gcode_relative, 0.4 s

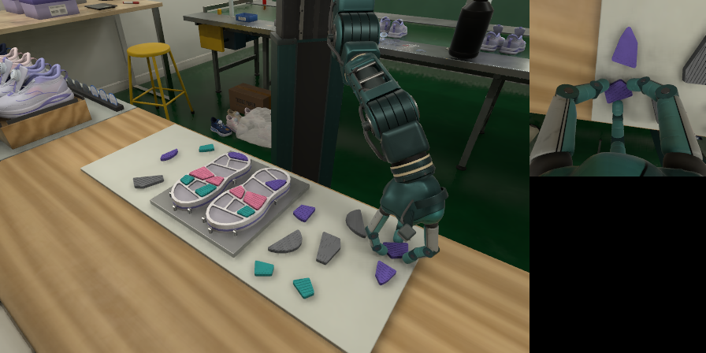R 583 -42 844, 0 0 -100, -92 -39 0, 33, tips 0 -24 153, 21 12 152, -23 13 152. Base. Camera 934 -347 1300, -79 15 -59, 19 98 -1

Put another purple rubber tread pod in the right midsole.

G91 G1 X-11.8 Y-10.1 Z38.1 A0.0 B0.2 C-2.0 S18.2
